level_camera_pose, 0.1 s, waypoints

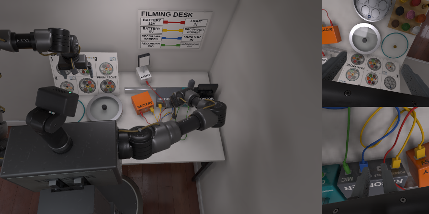R 158 1293 747, -12 94 33, -97 -4 -23, 23. L -323 907 673, 0 100 0, -99 0 -11, 110. Base. Camera 1381, 7 87 50, 100 -8 0
R539823437488594533403496477023 L419727418500600500401500489110 B500500500

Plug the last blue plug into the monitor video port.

R528815422471593522417487445023 B500500501
